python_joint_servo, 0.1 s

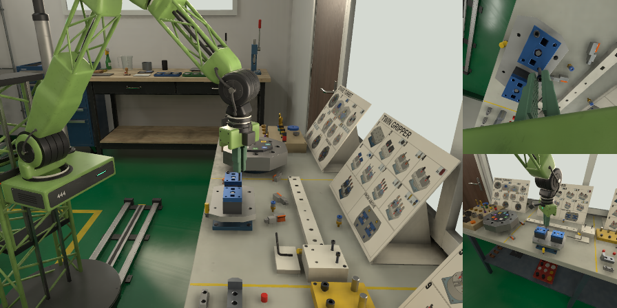R joints 1 33 102 0 45 -157, 833 -13 135, 1 0 -100, 41 91 0, 9. Torso joints 580. Camera 1154 -875 535, -35 87 -35, 93 37 0
arm.servo_j([0.018, 0.570, 1.779, 0.003, 0.787, -2.735])
arm.gripper.move(0.009)
torso.move(0.580)

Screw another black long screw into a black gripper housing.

arm.servo_j([0.018, 0.574, 1.784, 0.003, 0.776, -2.735])
arm.gripper.move(0.008)
